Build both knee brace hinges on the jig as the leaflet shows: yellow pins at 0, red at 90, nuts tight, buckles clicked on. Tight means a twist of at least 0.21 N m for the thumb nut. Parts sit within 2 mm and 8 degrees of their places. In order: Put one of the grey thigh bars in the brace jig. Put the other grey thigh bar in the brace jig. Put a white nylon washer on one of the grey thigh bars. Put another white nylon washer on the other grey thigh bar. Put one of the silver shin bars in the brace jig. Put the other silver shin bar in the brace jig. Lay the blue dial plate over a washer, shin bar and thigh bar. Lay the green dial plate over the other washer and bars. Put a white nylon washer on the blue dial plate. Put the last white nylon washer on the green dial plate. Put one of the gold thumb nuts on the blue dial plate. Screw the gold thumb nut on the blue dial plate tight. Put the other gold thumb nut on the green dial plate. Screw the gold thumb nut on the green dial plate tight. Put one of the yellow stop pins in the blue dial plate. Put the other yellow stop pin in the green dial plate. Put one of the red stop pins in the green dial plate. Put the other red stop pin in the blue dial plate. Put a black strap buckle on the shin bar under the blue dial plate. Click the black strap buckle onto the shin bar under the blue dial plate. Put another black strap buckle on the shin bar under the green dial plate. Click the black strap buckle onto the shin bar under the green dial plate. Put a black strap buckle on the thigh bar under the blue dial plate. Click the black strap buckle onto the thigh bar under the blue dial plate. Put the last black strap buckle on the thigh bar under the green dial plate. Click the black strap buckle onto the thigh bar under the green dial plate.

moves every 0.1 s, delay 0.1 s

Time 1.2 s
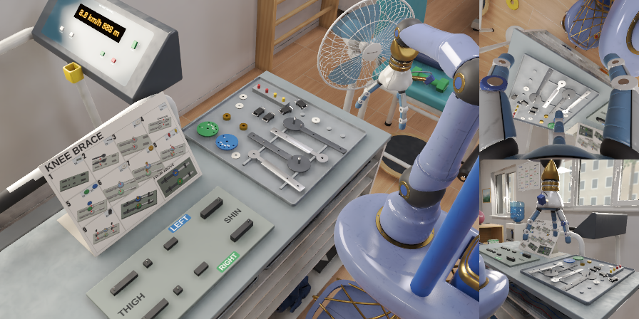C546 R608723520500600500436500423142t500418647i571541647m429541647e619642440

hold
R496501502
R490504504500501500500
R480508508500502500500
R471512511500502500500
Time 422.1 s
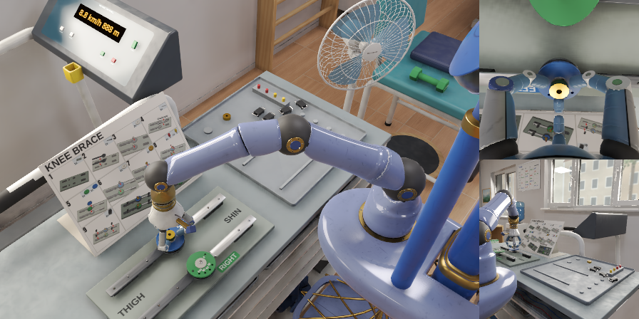C546 R452771437500600500407500464035t500474632i522513633m477512633e530687449

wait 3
Rt500505500i496497500m505498500
hold
Ri496498500
Rt500503500i495498500m504497500
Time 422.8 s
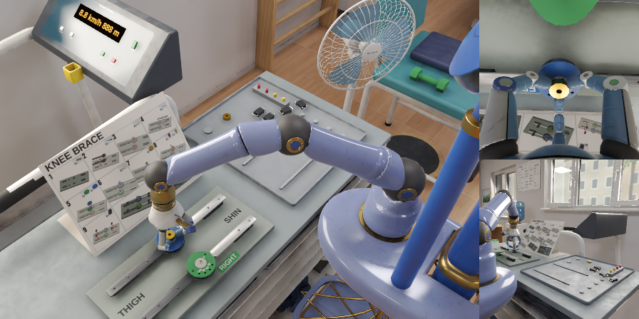C546 R452771437500600500407500464028t500478632i519511633m481511633e530687449

Rt500499500i499500499m501499499
Rt500500499i496498498m504498498
Rt500503498i494497496m506496496
Rm507496496
Rt500503498i494497496
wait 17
R500499500500509500500
R500499500500525500500
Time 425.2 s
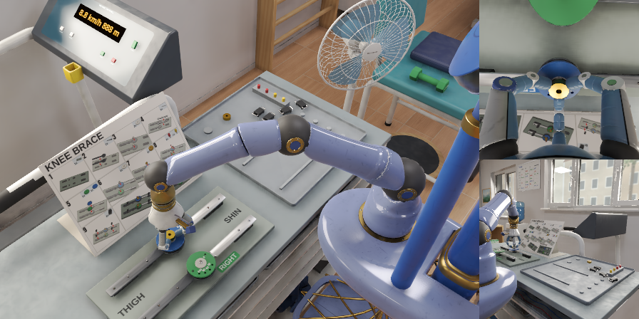C546 R452772436500600500406500466025t500479632i518510632m482510632e530687449

R500499500500536500500t500502499i495498497m504497497
R500499500500539500500i496499498m504498498
R500499500500539500500i495498497m504498497
R501499500500540500500m505497497
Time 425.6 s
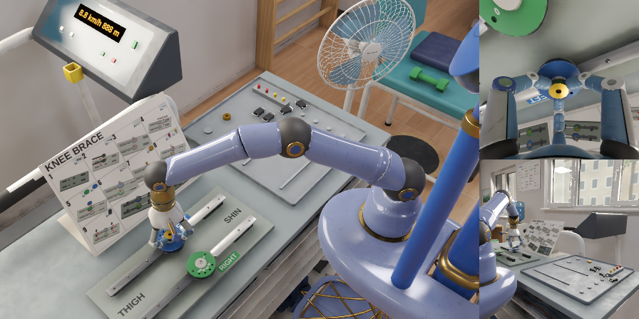C546 R453772437500600500402500518025t500479632i518509632m482510632e530687447

R501499500500539500500i494498497
R500499500500539500500t500503499
R500499500500539500500
R500499500500540501500t500503498
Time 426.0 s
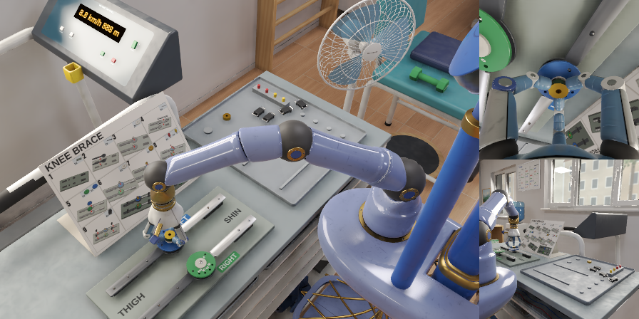C546 R453772436500600500429501570025t500479632i518509632m482510632e530686444

R501499500500539501500
R501499500500539500500
R500499500500540500500
R500499500500539500500
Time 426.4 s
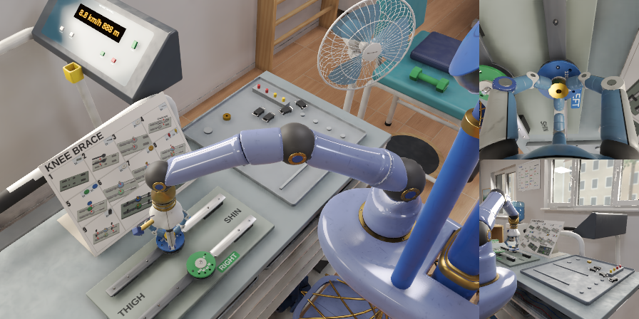C546 R454772436500600500481500598025t500479632i518510632m482510632e531686441

R500499500500539500500
R500499500500539500500
R501499500500539500500
R501499500500539500500
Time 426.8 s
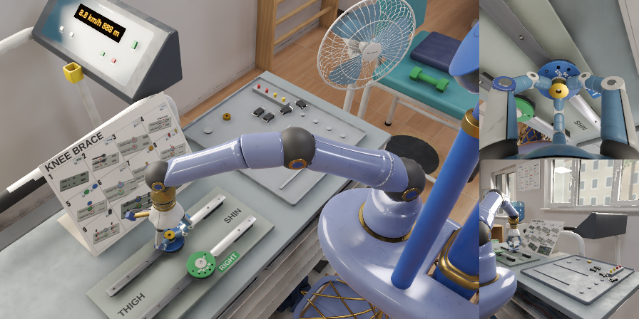C546 R454772435500600500539501592025t500479632i518510632m482510632e531686438

R500500500500539500500
R500500500500539500500
R500499500500540500500
R501499500500531500500
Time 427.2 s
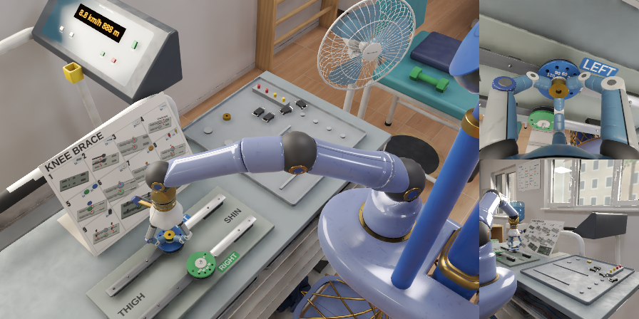C546 R453772435499600500584501554025t500479631i518510632m482510632e531687434

R501499500500514500500
R500499500500503500500
hold
Rt500502499i495498498
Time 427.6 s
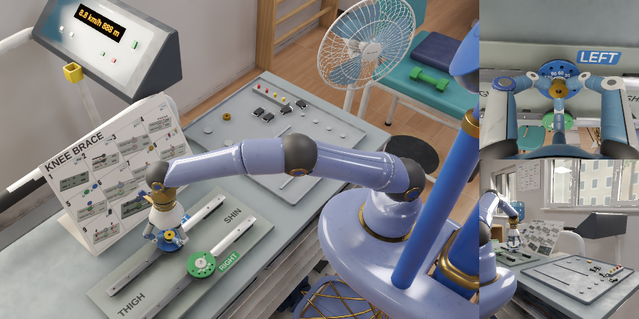C546 R453772434499600500594501535025t500479631i518510632m482510632e531687433

Rt500501500i498499499m502499499
Rt500501500i499500500m501500500
Rt500499500i501500500m499500500
Rt500498500i501501500m499501500
Rt500497499i502501499m498501499
Rt500497499i502502499m497501499
Rt500498500m498501500
Ri502502500m498501500
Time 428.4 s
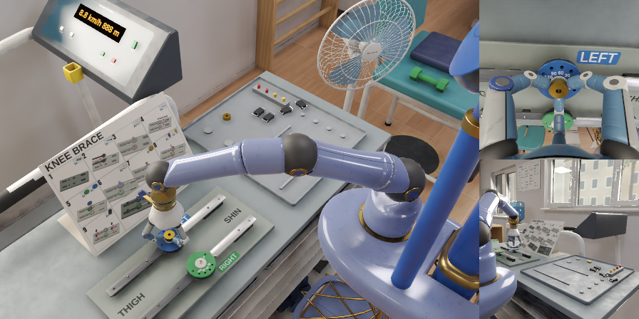C546 R453772434499600500593501536031t500475631i520511632m480511632e531687433

Ri502501501
Rt500500501
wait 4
Rm500501501
hold
hold
R500500500500493500500
R500500500500481500500
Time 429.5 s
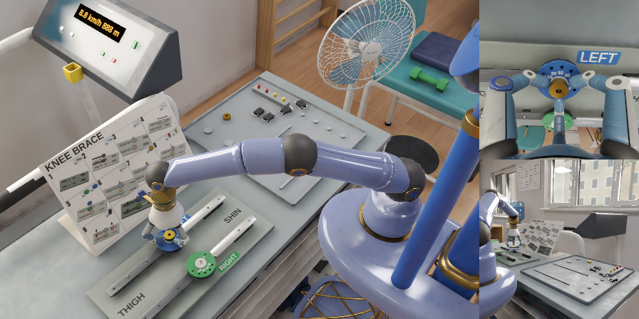C546 R453772434499600500593501536035t500474633i522513633m478513633e531687433

R500500500500473500500
R500500500500470500500
R501500500500469500500
R501499500500469500500
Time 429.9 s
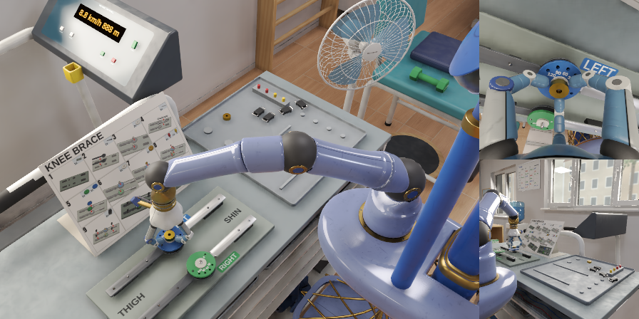C546 R453772435500600500575501566035t500474633i522512633m478513633e531687435

R500499501500470501500
R499500501500470501500
R500500500500470500500
R500499500500469500500
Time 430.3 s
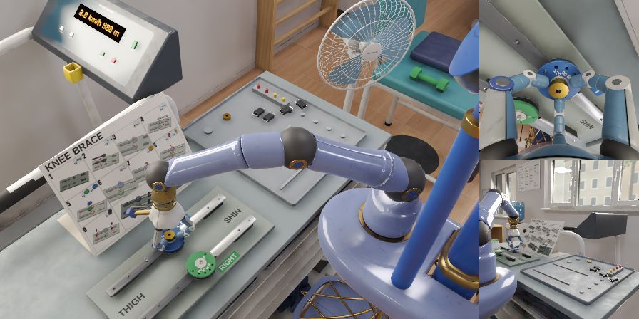C546 R454772435499600499537501593035t500474633i522512633m478513633e531686437

R500499500500470500500
R500500500500470500500
R500500500500470500500
R500500500500470500500
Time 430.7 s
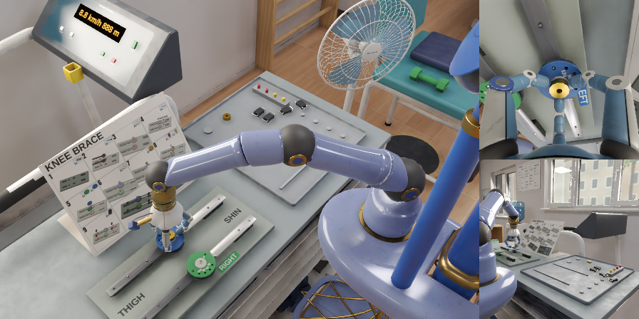C546 R454772435500600499491501600035t500474633i522512633m478513633e531686440

R500499500500469500500
R500499500500470500500
R500500500500470500500
R501500500500470500500
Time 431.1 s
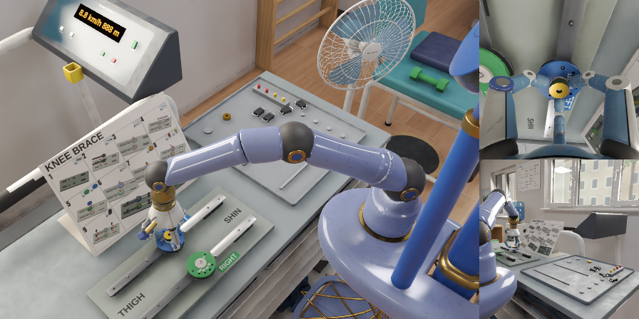C546 R453772436500600499447500585035t500474633i522512633m478513633e530686442

R500500500500470500500
R500499500500470500500
R500500500500470500500
R500500501500470500500
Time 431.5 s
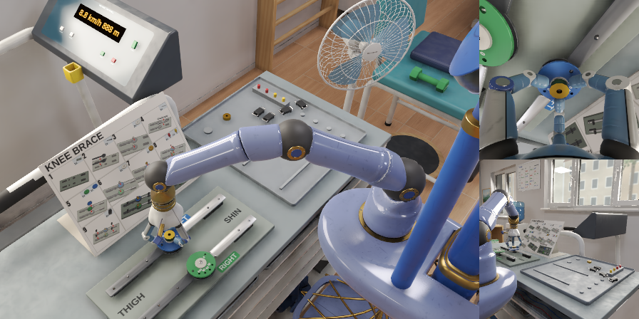C546 R453772436500600499415500552035t500474633i522512633m478513633e530686444

R500500500500469500500
R500500500500469500500
R500500501500470500500
R501499500500470500500
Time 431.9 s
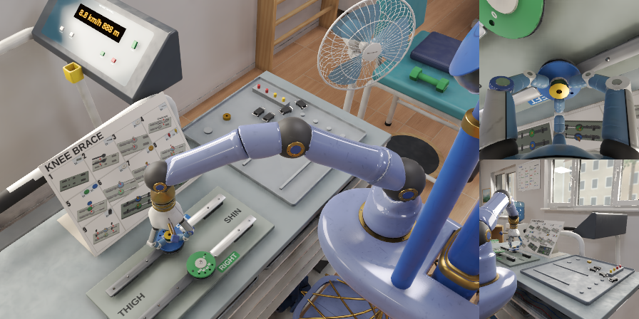C546 R453772436500600500400500508035t500474633i522512633m478513633e530687447

R501500499500470500500
R500500500500477500500
R500500501500489500500
hold
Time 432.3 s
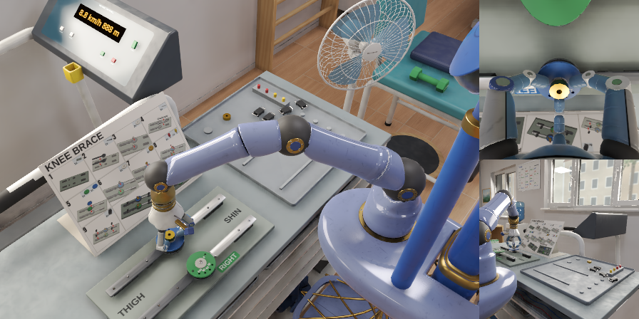C546 R452772436500600500406500467035t500474633i522512633m478513633e530687449

hold
hold
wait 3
Rt500505500i495498500m505497500
hold
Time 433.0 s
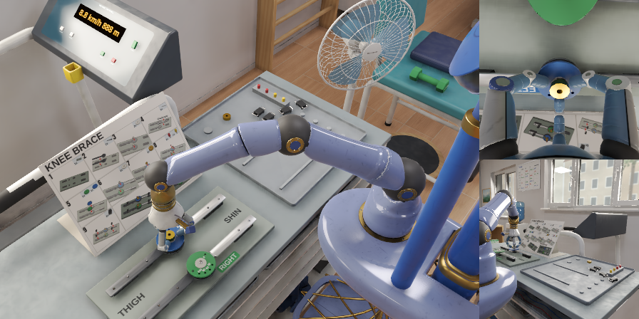C546 R452772437500600500406500465035t500474633i522512633m478513633e530687449

Rt500505500i495498500m505497500
Rt500503500i500499500
Rt500499500i498499499m502499499
Rt500501498i496497497m504497497
Ri494497497m505496496
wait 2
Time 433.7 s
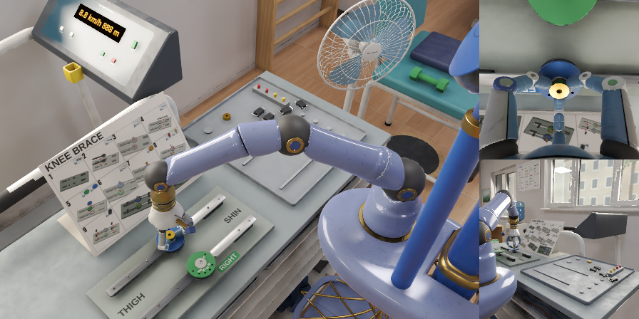C546 R452772437500600500406500465026t500479632i518510632m482510633e530687449

hold
hold
Rt500502499
Rm505497497
Ri495497497
Rm506497497
hold
hold
Ri494498497
Rt500503499
Rt500503498
hold
Ri494497496m506497496
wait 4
R501499500500509500500
R501499500500524500500
R500499500500535500500
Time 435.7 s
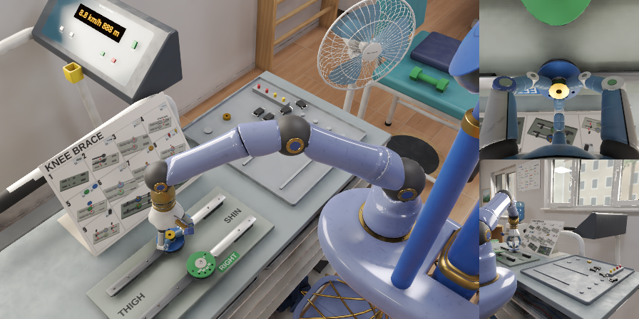C546 R452772437500600500403500475025t500479632i518510632m483510632e530687449

R500499500500539500500
R500499500500539500500
R501499500500539500500
R501499500500539500500
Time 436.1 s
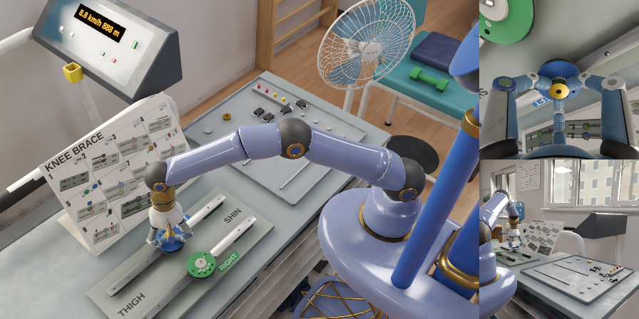C546 R453772437500600500405500533025t500479632i518509632m483510632e530687446

R500499500500539500500
R500499500500540501500
R500499499500540501500
R501499499500539500500
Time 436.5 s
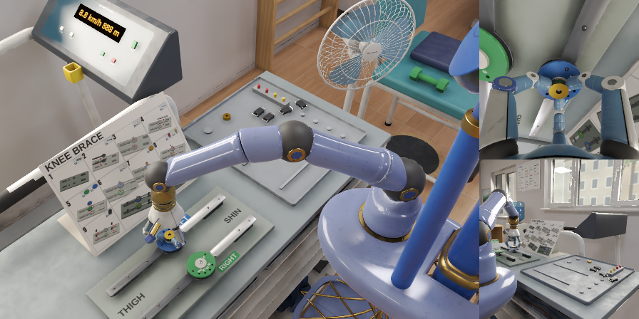C546 R453772436500600500441500580025t500479632i518509632m483510632e530686443

R501499500500539500500
R500499500500539500500
R500499500500539500500
R500499500500539500500
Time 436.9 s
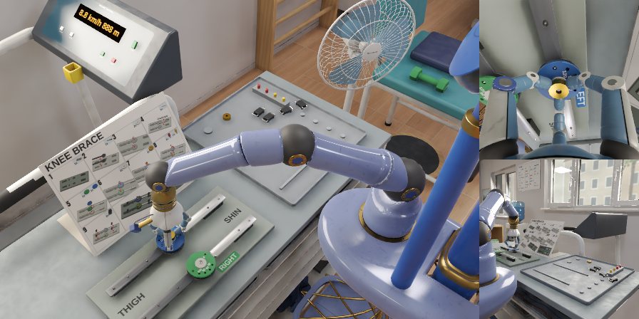C546 R454772435500600500496500600025t500479632i518509632m483510632e531686440

R501499500500539500500
R501499500500540500500
R500499500500539500500
R500499499500539500500
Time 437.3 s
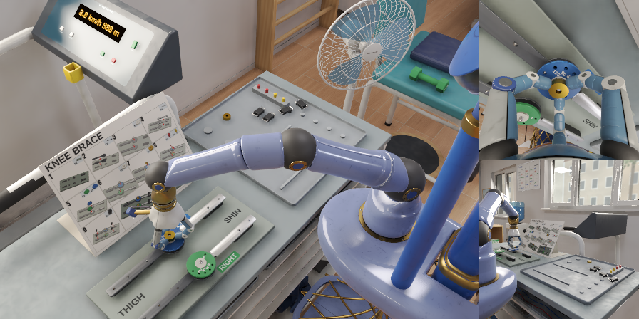C546 R454772435500600500553501585025t500479632i518509632m483510632e531686437

R500499500500540500500i493499497m505495497
R500499500500539500500
R500499500500530500500
R500499500500515500500
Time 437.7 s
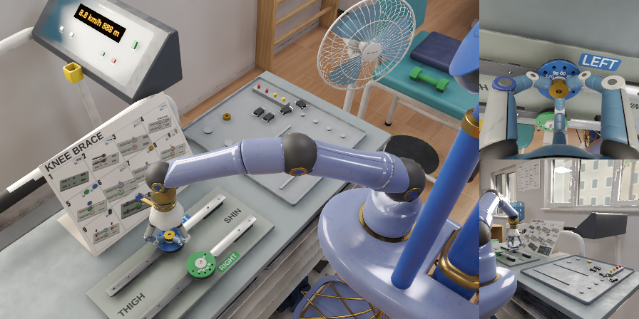C546 R453772434499600500591501542025t500479632i519509632m483511632e531687434

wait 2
Ri494500498m504495497
Rt500501499i498500499m501498499
Rt500499500i501500500m499500500
Rt500498500i501501500m499500500
Rt500498500i501501500m498500500
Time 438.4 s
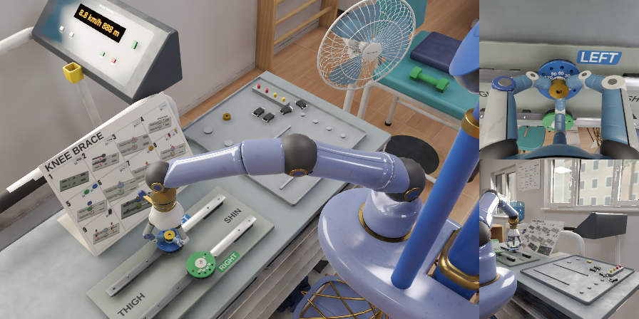C546 R453772434499600500594501535027t500478632i520509632m483512633e531687433

Rt500497500i502502500m498501500
Rm497501500
Rm498501500
Ri501502500m498501500
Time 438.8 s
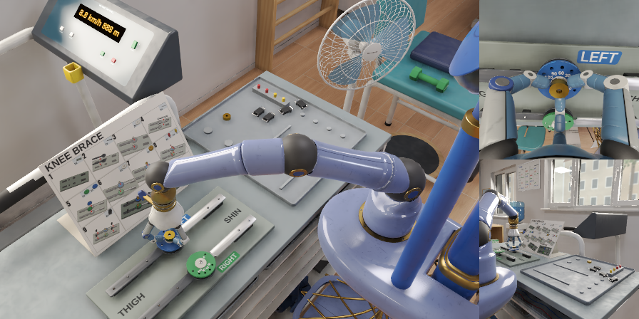C546 R453772434499600500594501535032t500475632i522510633m480513633e531687433

Rm498500500
Rt500500501i500502500
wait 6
R500500500500493500500
R500500500500481500500
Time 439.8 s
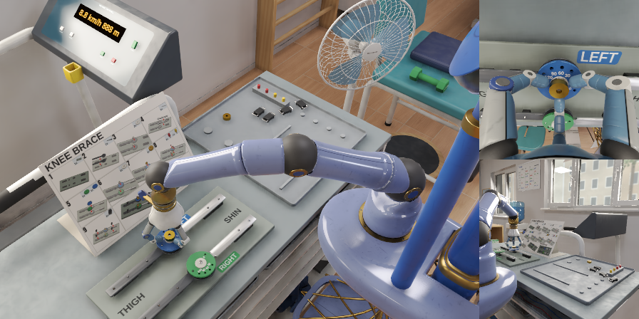C546 R453772434499600500594501535035t500474633i522513633m478514633e531687433

R500500501500472500500
R500500501500470500500
R500500500500470500500
R500499500500469500500
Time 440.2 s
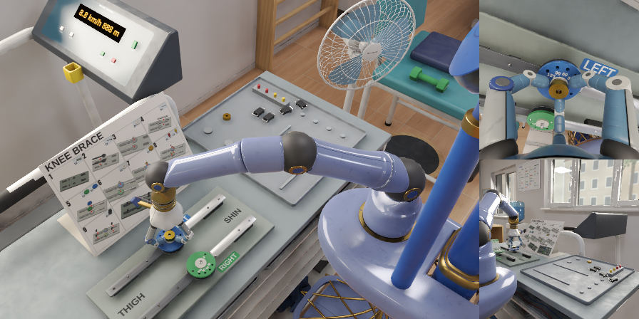C546 R453772435500600500575500566035t500474633i522513633m478514633e531687435

R501499500500469501500
R501500500500470501500
R500500500500470500500
R500499500500470500500
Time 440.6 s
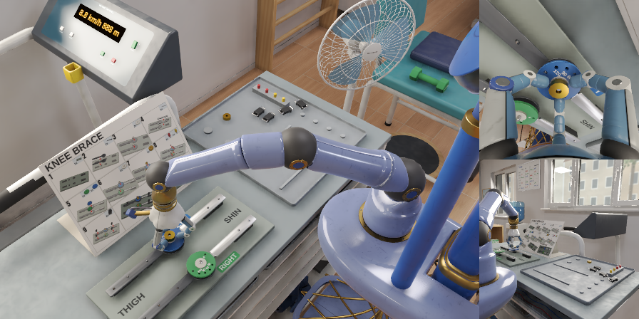C546 R454772435499600500537501593035t500474633i522513633m478514633e531686437

R500500500500470500500
R501500500500470500500
R500500500500469500500
R500499501500470500500
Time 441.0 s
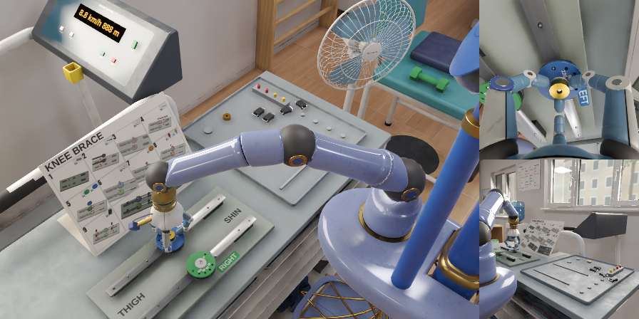C546 R454772435499600500491500600035t500474633i522513633m478513633e531686440

R500499500500470500500
R500500500500470500500
R500500500500470500500
R500500500500469500500
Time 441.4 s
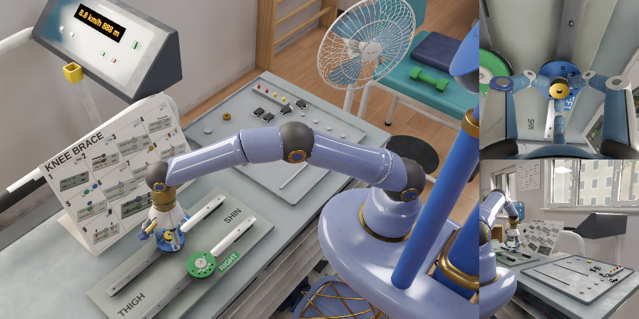C546 R454772436500600499448500585035t500474633i522513633m478514633e531686442

R500499500500469500500
R500499500500470500500
R500500501500470500500
R500500501500470500500
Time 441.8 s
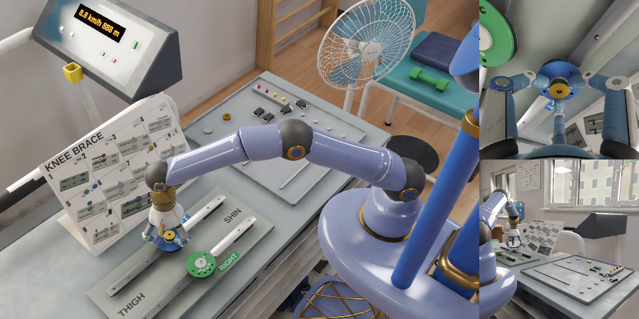C546 R453772436500600499415500552035t500474633i522513633m478513633e530686444

R500500500500470500500
R500500499500470500500
R500500500500470500500
R500499500500470500500
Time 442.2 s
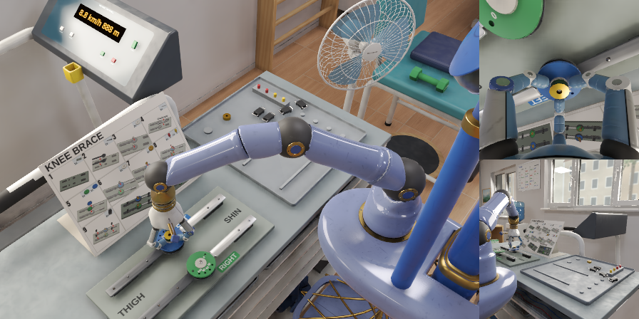C546 R453772436500600499400500509035t500474633i522513633m478514633e530687447

R501499500500469500500
R501500500500476500500
R500500500500489500500
R500500500
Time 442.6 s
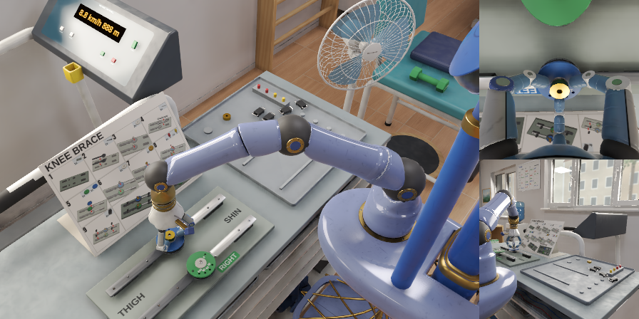C546 R452772436500600499406500467035t500474633i522513633m478514633e530687449

hold
hold
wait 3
Rt500505500i496498500m505497500
hold
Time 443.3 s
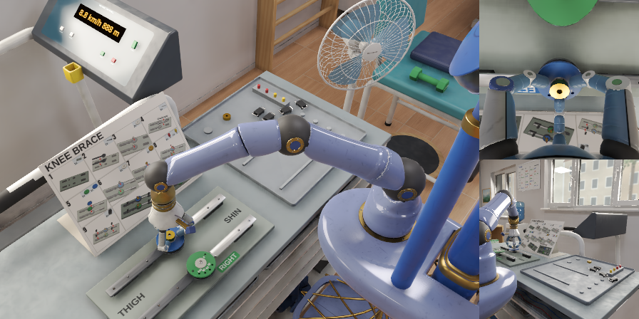C546 R452772436500600500406500465035t500475633i522513633m478513633e530687449

Rt500505500i496498500m505497500
Rt500503500i496497500m505497500
Rt500500499i498499499m502498498
Rt500501498i495497497m505497496
Rt500503497i494496495m507496495
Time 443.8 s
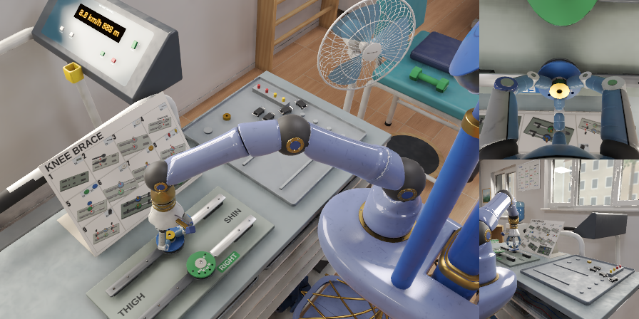C546 R452772436500600500406500465027t500479633i519511633m482511633e530687449

hold
Rm506496496
hold
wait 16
R500499500500509500500
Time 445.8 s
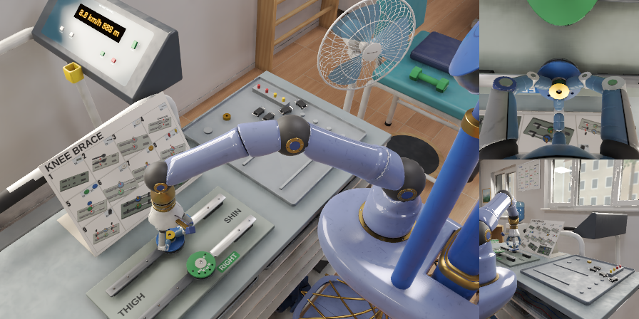C546 R452772436500600500406500465025t500479632i518510632m482510632e530687449

R500499500500525500500
R501499500500536500500
R501499500500539500500i494499497
R500499500500539500500
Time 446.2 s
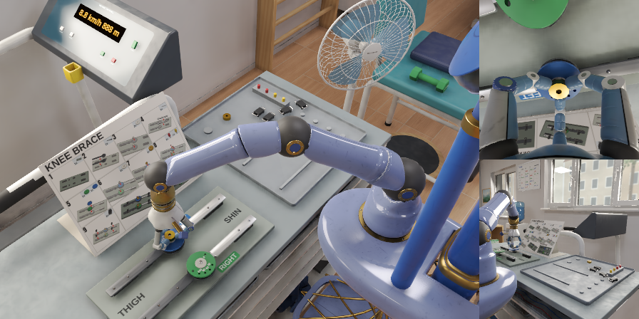C546 R453772436500600500400500496025t500479632i519508631m484512632e530687447

R500499500500540500500i493502498m503492497
R501499501500540500500
R501499500500539500500m501490497
R499500500500540500500
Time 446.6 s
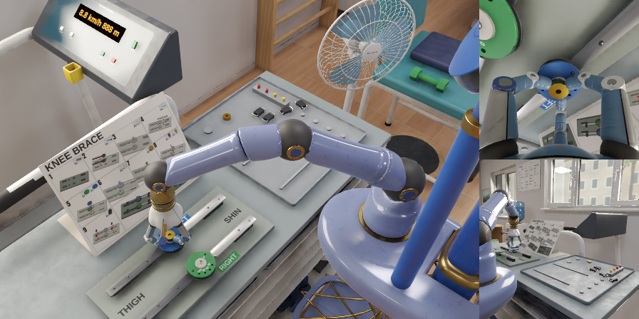C546 R453772436500600499415500553025t500479632i518509631m484512632e530686444

R499500500500540501500
R501500500500539500500
R501500499500539500500
R499500500500485500500
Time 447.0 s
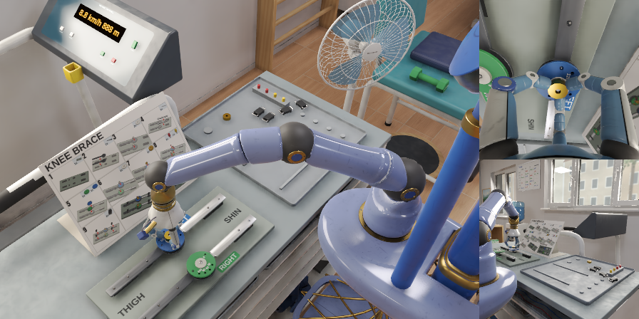C546 R453772436500600499460501592025t500478632i517509631m483510632e530686441

hold
hold
hold
Ri498498499
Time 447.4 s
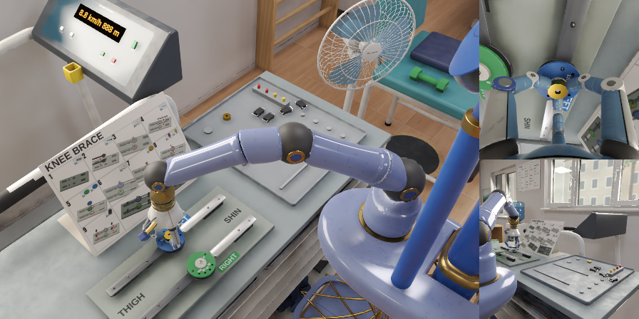C546 R453772436500600499448501585025t500478632i515511631m481508632e530687442

Rt500502499i499499499m503498498
Rt500501500i499500500m501500500
Rt500499500i501501500m499500500
Rt500498500m499500500
Rt500497500i502501500m498501500
Rt500497500i503502500m497501500
hold
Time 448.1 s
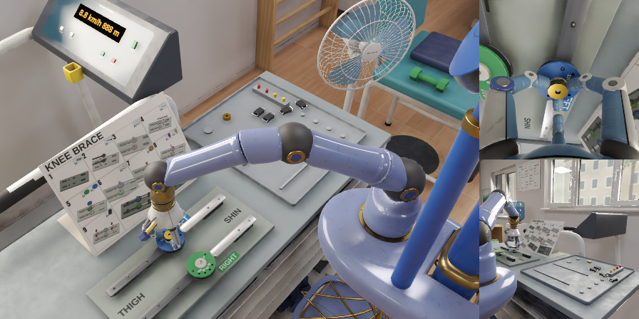C546 R453772436500600499448501586030t500476632i517512632m479510632e530687442

Ri503501500m498502500
Ri503500501m500502500
Rm500502500
Ri502500501
Rm500501500
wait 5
R500499500500493500500
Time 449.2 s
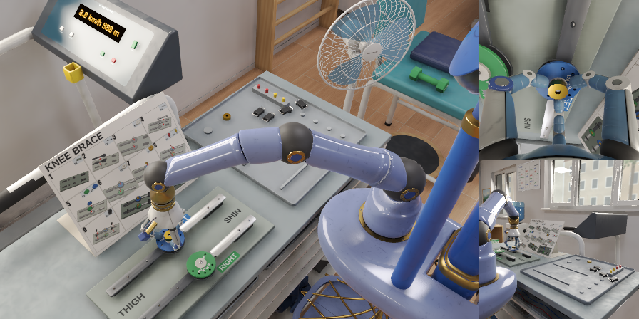C546 R453772436500600499448501586036t500474632i522513633m477513633e530687442

R500499500500481500500
R501500500500472500500
R501500501500469500500
R501500501500469500500
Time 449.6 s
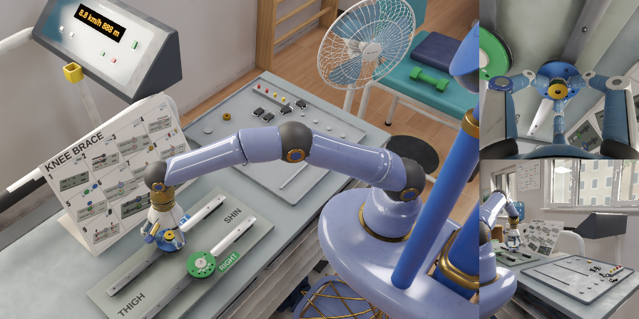C546 R453772436500600500429500570036t500474632i522513633m477513633e530687443

R500500501500470500500
R500500500500477500500
R500499500500489500500
R501499500
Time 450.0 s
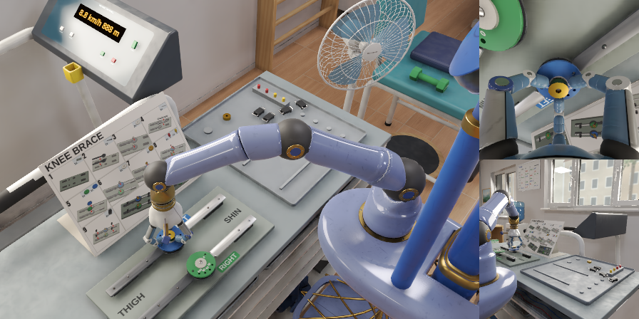C546 R453772437500600499406500534036t500474632i522513633m477513633e530687445

R501500500500500500500
hold
hold
hold
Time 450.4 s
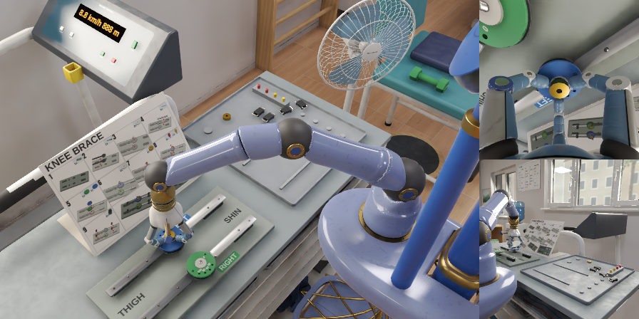C546 R453772437500600500405500532036t500474632i522513633m477513633e530687446

hold
Rt500505500i496497500m504498500
hold
Rt500505500i496497500m504498500
Rt500498500i499500500m504498500
Rt500498500m504498500
